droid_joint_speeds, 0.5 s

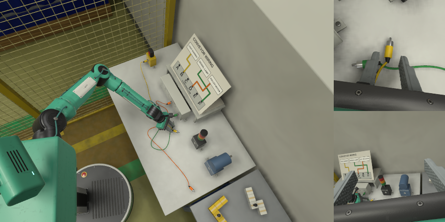R joints 47 46 8 142 -108 82 32, 465 -245 660, 81 56 -15, 56 -83 -10, 110. L joints 49 56 -84 88 54 -22 17, 642 324 42, 56 -32 -76, -49 -87 1, 32. Torso joints 779. Base. Camera 468 -140 1460, 10 38 -92, 99 -16 5

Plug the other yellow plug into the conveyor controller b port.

[0.00, 0.00, 0.00, 0.00, 0.00, 0.00, 0.00, 0.00, -0.01, -0.15, -0.01, -0.20, 0.02, 0.04, -0.03, 0.70, 0.000, 0.000, 0.000, 0.000]
